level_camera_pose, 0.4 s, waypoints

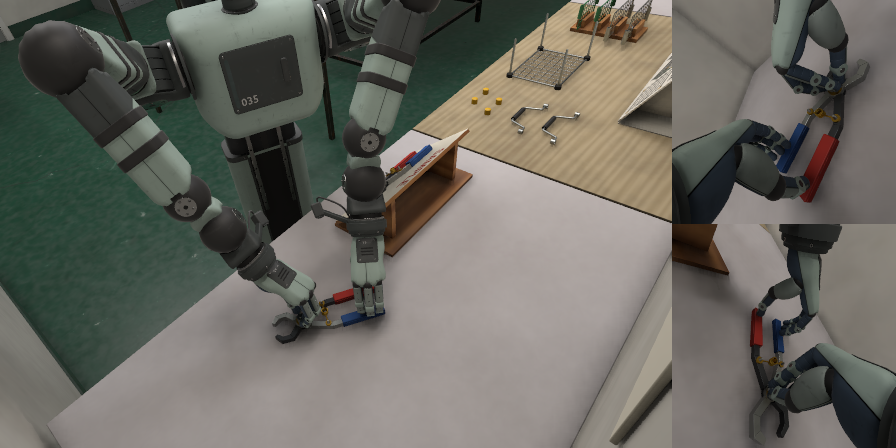R -126 643 463, 0 100 -1, 92 0 -39, 1, tips 11 29 104, 18 37 104, 4 49 105, -11 52 102. L -19 649 488, 1 100 -1, 2 1 100, 42, tips 12 -12 104, 18 -66 106, 4 -67 105, -10 -67 102. Base. Camera 675, -7 69 72, 99 11 0
R468661366500600499592500461001t500500500i500500500m500500500r500500500 L495662372501600499502501600042t500500500i500500500m500500500r500500500 B500500500

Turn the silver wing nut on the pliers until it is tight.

R469661366500600499592500461004t500498500i500501501m500502501r500502500 L495665373501600501502499600043t502499500i500497500m500500501
